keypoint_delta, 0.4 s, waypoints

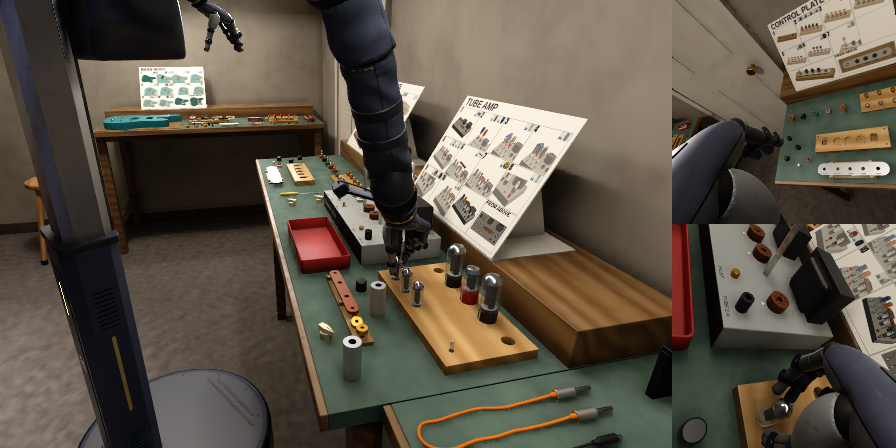R 122 395 751, 0 100 0, 44 0 90, 32, tips 15 23 124, 24 70 126, 6 70 125, -10 40 66, -21 39 59. L -353 -4 1445, 0 100 0, -72 0 -69, 96, tips 15 12 123, 21 -106 124, 4 -106 125, -13 -107 122, -28 -104 102. Base. Camera 450, 0 38 92, 100 0 0

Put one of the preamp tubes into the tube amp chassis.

R500500500505500508497500492t500505500i500495500m500496500r500500500l500500499 L499500500
